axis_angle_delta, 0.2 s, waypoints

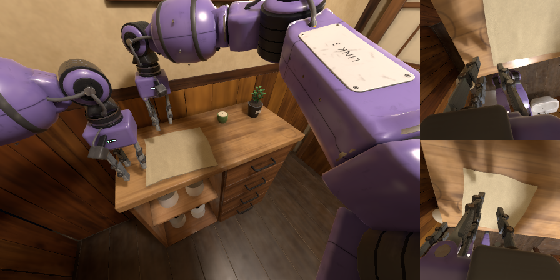R 672 -61 981, -1 0 -100, -8 -100 0, 36. L 533 63 941, 0 0 -100, -7 -100 0, 36. Camera 197 -34 1294, 66 -30 -69, -42 -91 0

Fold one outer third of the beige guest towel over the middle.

right position: 2.2 3.5 -2.8; rotation: 0.28 -0.77 -0.58 0.9
left position: -0.2 -0.8 -1.5; rotation: 0.00 0.00 -1.00 0.5
